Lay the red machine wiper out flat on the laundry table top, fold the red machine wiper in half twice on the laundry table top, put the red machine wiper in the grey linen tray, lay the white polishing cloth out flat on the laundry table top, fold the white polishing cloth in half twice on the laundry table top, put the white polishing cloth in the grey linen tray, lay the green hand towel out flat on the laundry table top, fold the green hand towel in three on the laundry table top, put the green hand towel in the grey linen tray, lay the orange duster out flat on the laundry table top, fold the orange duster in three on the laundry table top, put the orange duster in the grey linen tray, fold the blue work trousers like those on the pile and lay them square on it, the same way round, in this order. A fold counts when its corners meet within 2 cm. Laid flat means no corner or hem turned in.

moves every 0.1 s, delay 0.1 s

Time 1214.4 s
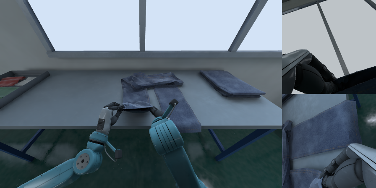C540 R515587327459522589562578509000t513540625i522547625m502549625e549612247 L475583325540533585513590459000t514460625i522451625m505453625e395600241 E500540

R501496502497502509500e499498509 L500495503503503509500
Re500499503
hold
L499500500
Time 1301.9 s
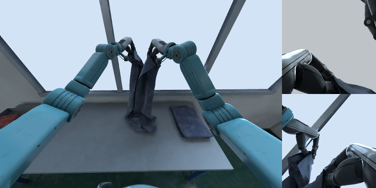C540 R512543390464572560473431567000t514540626i522550626m506551627e571570300 L487543412537564567474577441000t517460625i522447626m506453625e436557304 E500540

hold
R501513507502500500500e507501498 L499513503501500500500
R502526515503500501500e509505496 L497526506
R503533519503500501500 L497534508501499499500
R502532519503500501500 L498532509502499499500
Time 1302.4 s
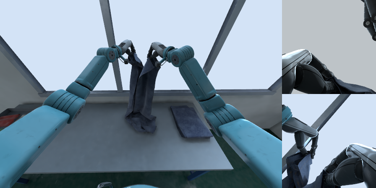C540 R513550394463570562473429565000t514540626i522550626m506551627e573572299 L486550413537564568474577442000t517460625i522447626m506453625e436560304 E500540

R502531518503500501500 L499532508502500499500
R502530516503500501500 L499529506
R501519510502500501500 L499518504
R501507504 L500506502
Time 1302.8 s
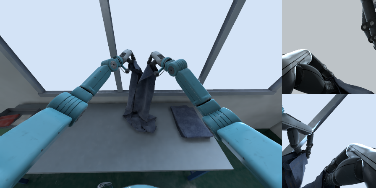C540 R514562401463567564474426562000t514540626i522550626m506551627e572575297 L486562416538562569475578443000t517460625i522447626m506453626e437562303 E500540

L500500500
hold
hold
hold
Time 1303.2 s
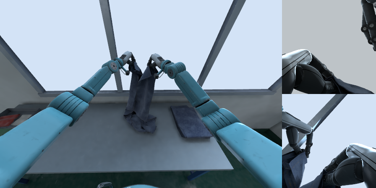C540 R514563402462567564474426562000t514540626i522550626m506551627e572575297 L486563417538562569475579443000t517460625i522447626m506453626e438561304 E500540

R500499500
R500498499 L499500500
R499498499
hold
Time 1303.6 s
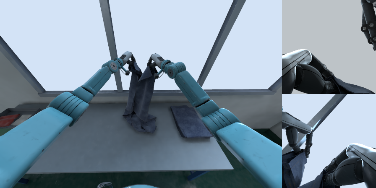C540 R514563402462567564474426562000t514540626i522550626m506551627e572575297 L486564417538562569475578443000t517460625i522447626m506453626e438561304 E500540

hold
hold
hold
hold
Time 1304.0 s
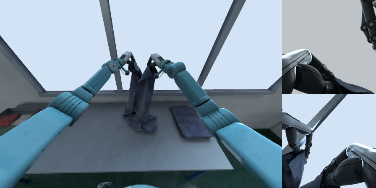C540 R514563402462567564474426562000t514540626i522550626m506551627e572575297 L486564417538562569475578443000t517460625i522447626m506453626e438561304 E500540

hold
hold
R501503500 L499502499
R501508500e499509500 L499507499e499512499
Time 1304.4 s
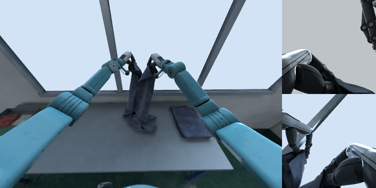C540 R514563402462567564474426562000t514540626i522550626m506551627e572575297 L486564417538562569475578443000t517460625i522447626m506453626e438561304 E500540

R501514500e498516500 L499514499e500520499
R500519500e498522500 L500520500e501524500
R500522500e499524500 L500522501e501525500
R500528500e499527499 L500527500e501528500
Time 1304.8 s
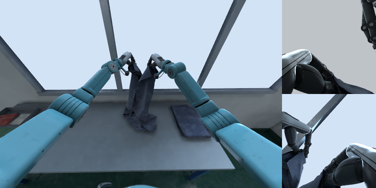C540 R514563401462567564474426562000t514540626i522550626m506551627e571577297 L485564416538562569475578443000t517460625i522447626m506453626e438564303 E500540

R500527500e499526499 L500526500e500527500
R500525500e499525500 L500525500e500526500
R500522500e499524500 L500522500e500526500
R500522500e499524500 L500522500e499526500
